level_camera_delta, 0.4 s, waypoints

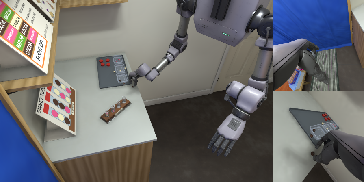R -24 1001 1119, 0 100 0, -59 0 81, 12, tips 15 28 125, 22 65 125, 5 44 74, -11 40 66, -27 38 59. L 354 727 449, 0 100 0, 72 0 69, 96, tips 15 12 123, 26 -105 124, 5 -106 125, -16 -106 122, -40 -102 103. Base. Camera 1040, 0 70 72, 100 0 0

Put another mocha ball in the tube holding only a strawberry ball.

R499522499500500500501t500500500i500500500m500500500r500500500l500500499 L500500500 B500500500
